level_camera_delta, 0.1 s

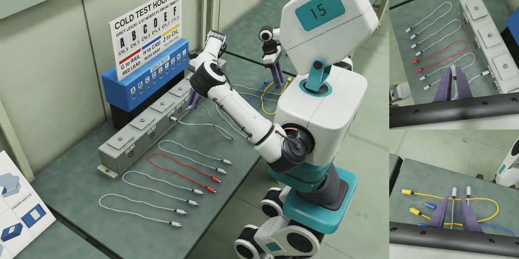R 432 1024 1451, 37 91 -19, -45 0 -90, 32. L 4 871 1083, -31 91 -29, -68 0 74, 13. Base. Camera 1103, 1 68 73, 100 -1 0

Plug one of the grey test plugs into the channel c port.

R500500500 L489496509501518500487
